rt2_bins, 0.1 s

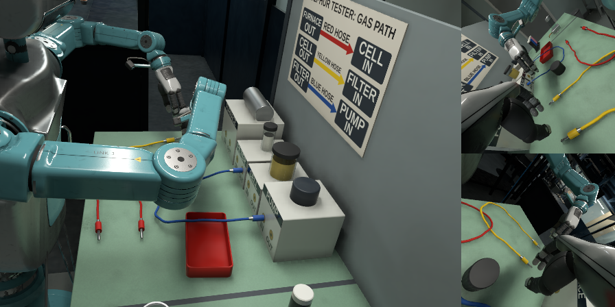R 486 123 123, 14 8 -99, -25 97 4, 28, tips 15 25 125, 21 68 126, 4 68 126. L 452 320 122, 16 1 -99, -43 90 -6, 29, tips 15 -25 124, 21 -68 126, 4 -69 125. Base. Camera 325 -806 656, 25 82 -51, 97 -22 11

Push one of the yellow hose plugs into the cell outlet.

0 124 140 124 128 128 132 183 128 128 128 128 128 128 128 128 128 124 136 126 129 127 133 179 128 128 128 128 128 128 128 128 128 128 128 128
